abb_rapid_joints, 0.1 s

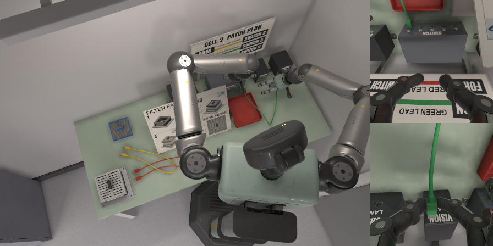R joints 87 30 -117 82 -41 -5 22, 645 -136 104, 28 22 -93, -52 86 5, 8, tips 0 -14 144, 23 78 145, 0 12 146, -23 79 145. L joints 107 19 -114 103 -72 -11 101, 587 99 264, 37 10 -92, -31 95 -2, 20, tips 0 20 145, 23 -103 129, 0 -18 147, -23 -101 131. Torso joints 869. Base. Camera -150 218 1620, 33 6 -94, 10 -99 -3
T_ROB_R: MoveAbsJ [86.8,30.0,-117.2,82.4,-40.6,-4.6,22.1], vmax, fine, tool0;
T_ROB_R: g_MoveTo 8.0;
T_ROB_R: Set_thumb [0.0,-13.8,143.9];
T_ROB_R: Set_index [23.0,77.8,144.9];
T_ROB_R: Set_middle [0.0,11.9,145.7];
T_ROB_R: Set_ring [-23.0,79.4,144.8];
T_ROB_L: MoveAbsJ [106.9,19.2,-113.6,103.1,-72.2,-11.1,101.1], vmax, fine, tool0;
T_ROB_L: g_MoveTo 20.0;
T_ROB_L: Set_thumb [0.0,19.8,144.9];
T_ROB_L: Set_index [23.0,-102.6,129.3];
T_ROB_L: Set_middle [0.0,-17.8,146.5];
T_ROB_L: Set_ring [-23.0,-101.0,130.7];
Set_torso [869.0];
Set_base [0.0,0.0,0.0];

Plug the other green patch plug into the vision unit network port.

T_ROB_R: MoveAbsJ [83.7,26.0,-117.7,78.1,-39.0,-4.5,21.4], vmax, fine, tool0;
T_ROB_R: g_MoveTo 0.0;
T_ROB_R: Set_thumb [0.0,5.8,134.1];
T_ROB_R: Set_index [23.0,77.6,145.0];
T_ROB_R: Set_middle [0.0,-18.4,128.4];
T_ROB_R: Set_ring [-23.0,79.4,144.9];
T_ROB_L: MoveAbsJ [113.3,24.0,-114.8,109.5,-72.7,-8.9,100.8], vmax, fine, tool0;
T_ROB_L: g_MoveTo 20.1;
T_ROB_L: Set_thumb [0.0,20.3,145.0];
T_ROB_L: Set_index [23.0,-102.5,129.4];
T_ROB_L: Set_middle [0.0,-17.5,146.2];
T_ROB_L: Set_ring [-23.0,-103.3,128.4];
